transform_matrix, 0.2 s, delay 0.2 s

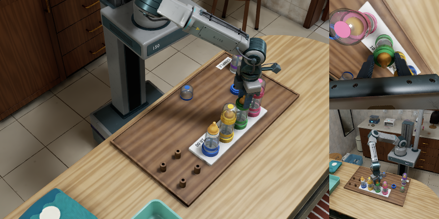R 608 -32 156, 0 0 -100, 88 -47 0, 44. Base. Camera 1181 -906 1260, -49 43 -76, 65 76 1
matrix: 0.468 0.884 0.004 0.608 0.884 -0.468 0.002 -0.032 0.003 0.003 -1.000 0.156; gripper: 0.044
base: 0.000 0.000 0.000

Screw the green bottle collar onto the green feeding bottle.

matrix: 0.991 0.137 0.006 0.609 0.137 -0.991 -0.001 -0.033 0.005 0.002 -1.000 0.151; gripper: 0.033
